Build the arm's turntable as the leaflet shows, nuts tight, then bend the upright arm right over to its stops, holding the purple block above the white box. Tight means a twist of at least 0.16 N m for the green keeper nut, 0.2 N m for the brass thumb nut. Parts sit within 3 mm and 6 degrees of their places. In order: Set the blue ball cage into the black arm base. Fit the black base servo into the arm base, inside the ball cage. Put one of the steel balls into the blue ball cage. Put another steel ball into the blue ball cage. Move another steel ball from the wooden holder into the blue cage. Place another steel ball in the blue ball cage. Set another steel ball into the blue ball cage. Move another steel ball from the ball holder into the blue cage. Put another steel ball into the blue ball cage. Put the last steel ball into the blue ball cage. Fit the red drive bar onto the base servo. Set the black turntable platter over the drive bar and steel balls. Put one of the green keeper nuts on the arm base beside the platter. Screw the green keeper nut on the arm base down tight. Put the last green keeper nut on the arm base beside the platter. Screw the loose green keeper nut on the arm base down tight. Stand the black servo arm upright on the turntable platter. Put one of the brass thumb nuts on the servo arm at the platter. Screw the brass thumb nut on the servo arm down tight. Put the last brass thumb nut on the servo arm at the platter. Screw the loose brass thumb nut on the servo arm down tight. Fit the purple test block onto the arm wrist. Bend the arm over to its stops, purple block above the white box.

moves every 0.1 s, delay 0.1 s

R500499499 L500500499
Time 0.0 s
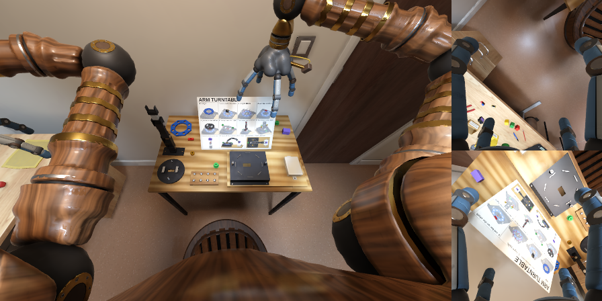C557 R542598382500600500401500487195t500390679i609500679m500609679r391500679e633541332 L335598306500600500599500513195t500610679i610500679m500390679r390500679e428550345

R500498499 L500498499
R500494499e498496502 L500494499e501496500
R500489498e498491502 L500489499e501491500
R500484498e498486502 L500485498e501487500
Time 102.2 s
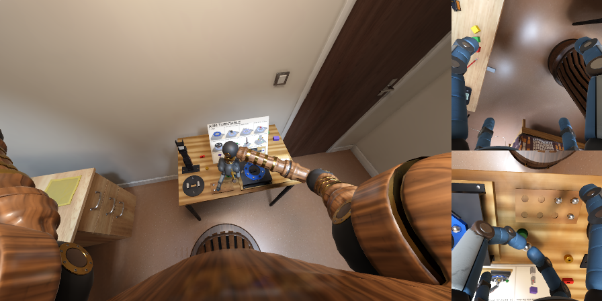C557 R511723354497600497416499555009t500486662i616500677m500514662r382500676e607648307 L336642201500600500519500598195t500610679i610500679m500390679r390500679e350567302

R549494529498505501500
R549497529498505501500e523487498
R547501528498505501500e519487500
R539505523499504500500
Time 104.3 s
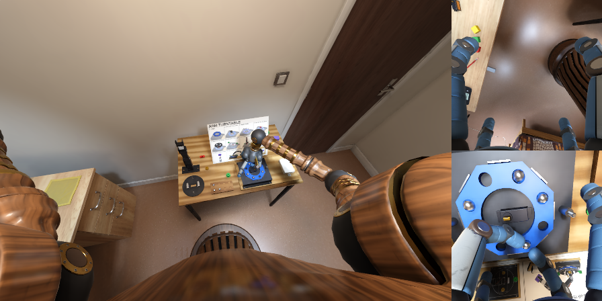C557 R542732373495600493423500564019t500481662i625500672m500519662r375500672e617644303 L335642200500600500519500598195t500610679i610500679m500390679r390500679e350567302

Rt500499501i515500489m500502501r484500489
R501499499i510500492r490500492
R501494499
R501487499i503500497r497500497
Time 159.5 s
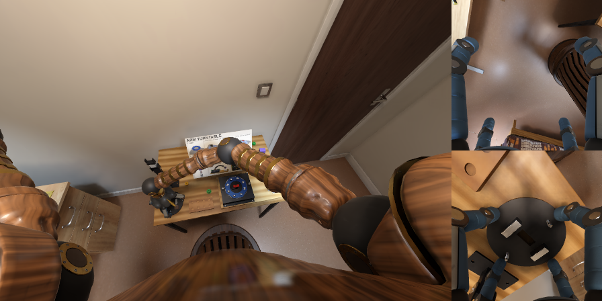C557 R415740310500600500402500482125t500428679i572500679m500572679r428500679e508624329 L337642201500600500519500598195t500610679i610500679m500390679r390500679e351567302

hold
hold
Rt500503500i497500500m500497500r503500500
Rt500505500i495500500m500495500r505500500
Rt500505500m500495500
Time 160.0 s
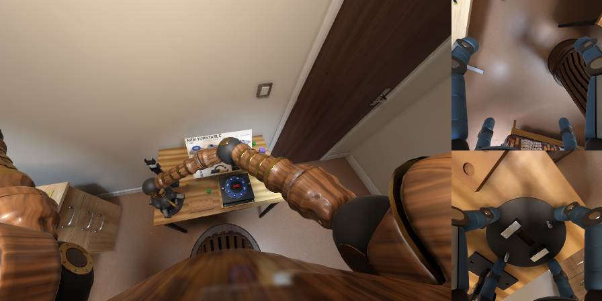C557 R415740310500600500402500482122t500430679i570500679m500571679r429500679e508624329 L337642201500600500519500598195t500610679i610500679m500390679r390500679e351567302

Rt500505500i495500500m500495500r505500500
Rt500505500i495500500m500495500r505500500
Rt500505500i495500500m500495500r505500500
Rt500505500i495500500m500495500r505500500
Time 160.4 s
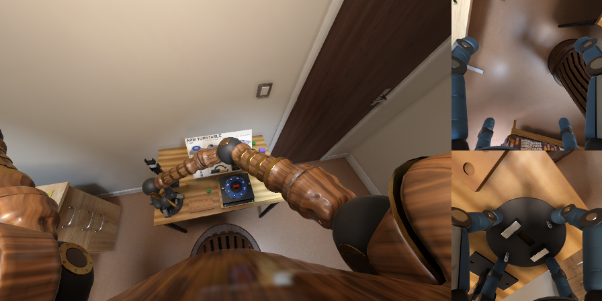C557 R415740310500600500402500482111t500435679i565500679m500566679r434500679e508624329 L337642201500600500519500598195t500610679i610500679m500390679r390500679e351567302

Rt500505500i495500500m500495500r505500500
Rt500505500i495500500m500495500r501500500
Rt500505500i499500500m500495500
Rt500505500m500495500
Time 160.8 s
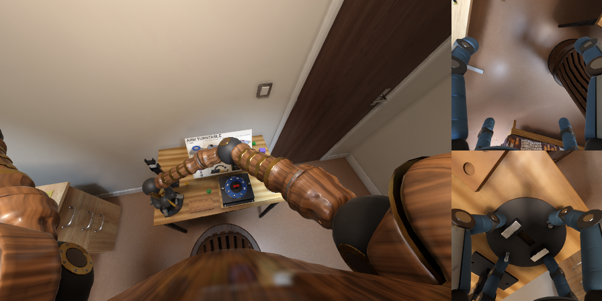C557 R415740310500600500402500482099t500442679i561500679m500560679r437500679e508624329 L337642201500600500519500598195t500610679i610500679m500390679r390500679e351567302

Rt500505500m500495500
Rt500505500m500495500
Rt500505500m500495500
Rt500502500m500495500
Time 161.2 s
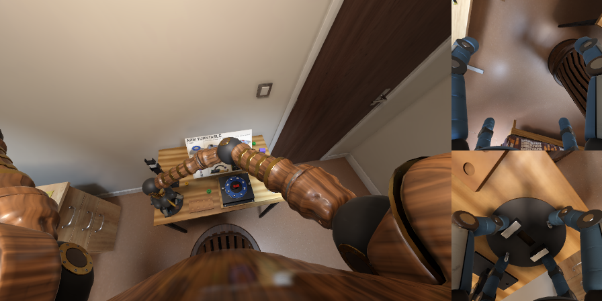C557 R415740310500600500402500482086t500448679i561500679m500553679r437500679e508624329 L337642201500600500519500598195t500610679i610500679m500390679r390500679e351567302

Rt500500499m500495500
Rt500502499i498500499m500499499r502500499
Rt500508498i491500498m500493498r509500498
Rt500513497i484500497m500486496r516500497
Rt500514496i480500496m500482495r520499496
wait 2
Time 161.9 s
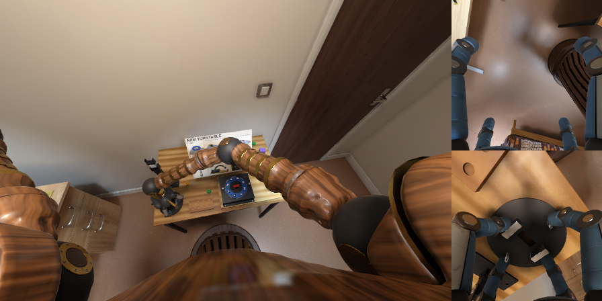C557 R416741310500600500402500482080t500451679i559500679m499550678r438501679e508624329 L337642201500600500519500598195t500610679i610500679m500390679r390500679e351567302

hold
hold
R501497500
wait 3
R501493499
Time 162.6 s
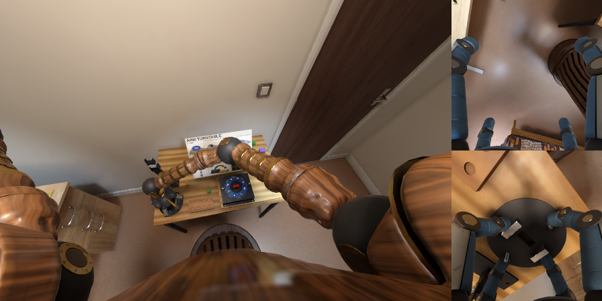C557 R416740310500600500402500482080t500451679i559500679m499550678r438501679e508624329 L337642201500600500519500598195t500610679i610500679m500390679r390500679e351567302

R502487499
R506480500
R513475501
R525473505e521488521
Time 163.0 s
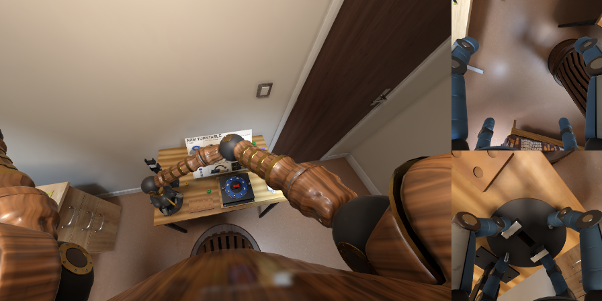C557 R418733311499600500402500482080t500451679i559500679m499550678r438501679e512621334 L337642201500600500519500598195t500610679i610500679m500390679r390500679e352567302

R536474508m502482494e531487525
R546477510e540489525
R552479510e545490523
R555482510e548490521
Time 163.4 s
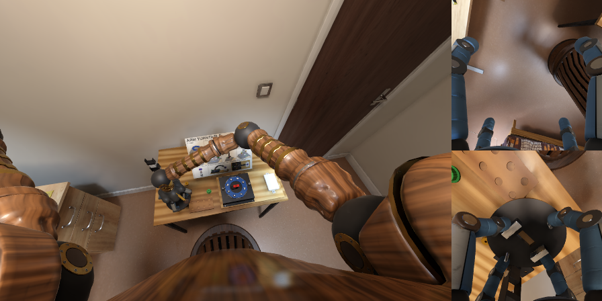C557 R436722315499600501402499482079t500451679i559500679m500550678r439501679e530616345 L337642200500600500519500598195t500610679i610500679m500390679r390500679e351567302

R556485511e549489518
R557487512e550488515
R557488512e550487512
R557489511e551487509
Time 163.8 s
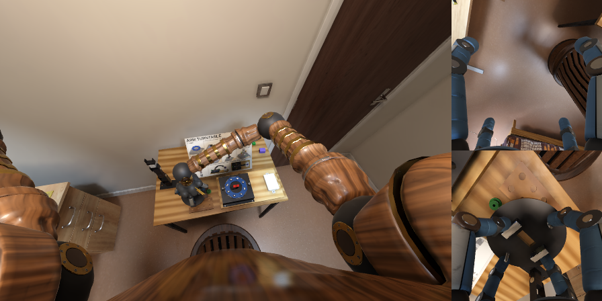C557 R457717319499600501402499482079t500451679i559500679m500550678r439501679e548612351 L336642200500600500519500598195t500610679i610500679m500390679r390500679e351567302

R557489512e551485507
R557490512e551483504
R558491511e551482501
R558492511e551481498
